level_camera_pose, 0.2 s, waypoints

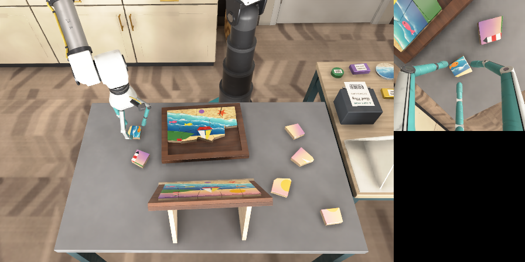R -239 876 612, 0 100 0, -91 0 -41, 60, tips 0 -37 200, 31 18 200, -32 18 199. Base. Camera 1734, -1 83 56, 100 2 0
R440719403500600500409500459060t500500500i500500500m500500500 B500500500

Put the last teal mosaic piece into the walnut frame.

R441719403500600500409500459061
